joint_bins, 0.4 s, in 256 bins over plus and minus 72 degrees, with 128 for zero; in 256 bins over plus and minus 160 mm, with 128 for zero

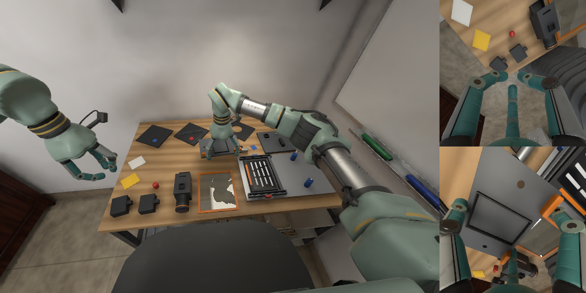R joints 78 15 -78 76 -143 118 13, 567 -60 868, 0 0 -100, -100 -10 0, 130, tips 0 -87 145, 57 34 148, -57 33 148. L joints 104 65 -92 120 -108 106 -68, 403 286 997, 0 -18 -98, 0 -98 18, 20, tips 0 18 147, 16 -9 147, -15 -9 147. Torso joints 329. Base. Head -6 46. Camera 107 -6 1365, 69 -7 -72, -10 -100 0

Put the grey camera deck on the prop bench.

125 117 126 114 128 120 136 208 128 128 128 128 128 128 128 128 128 127 128 128 128 128 127 129 35 128 128 128 128 128 128 128 128 128 130 128 128 128 128 128
